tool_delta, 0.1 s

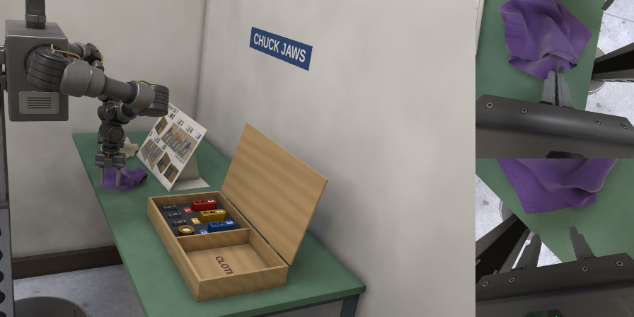R -414 830 1777, 0 100 -1, 100 0 2, 50. L -447 809 1968, 23 85 -48, -91 1 -42, 2. Base. Camera 880, 4 35 93, 99 -12 0

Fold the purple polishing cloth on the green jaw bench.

R518488512499501505500 L500500500500500500502 B500500500
